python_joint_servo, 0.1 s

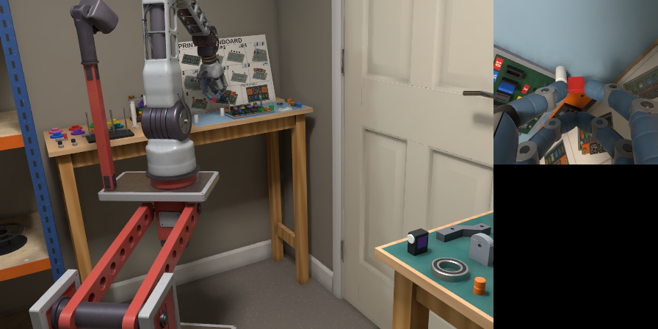R joints 7 2 125 2 33 -78, 781 -52 938, 34 -2 -94, 33 94 10, 14, tips 18 -14 146, 18 16 146, -18 6 146, -18 -6 146. Torso joints 262. Base. Camera -1072 -509 1272, 93 18 -32, 17 -98 -6
arm.servo_j([0.125, 0.032, 2.177, 0.043, 0.582, -1.370])
arm.gripper.move(0.014)
arm.move_thumb(0.018, -0.014, 0.146)
arm.move_index(0.018, 0.016, 0.146)
arm.move_middle(-0.018, 0.006, 0.146)
arm.move_ring(-0.018, -0.006, 0.146)
torso.move(0.262)
base.move(0.000, 0.000, 0.000)

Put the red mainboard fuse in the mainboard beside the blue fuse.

arm.servo_j([0.149, 0.032, 2.176, -0.049, 0.595, -1.170])
arm.gripper.move(0.000)
arm.move_thumb(0.018, -0.005, 0.143)
arm.move_index(0.018, 0.002, 0.140)
arm.move_middle(-0.018, -0.005, 0.140)
arm.move_ring(-0.018, 0.005, 0.140)
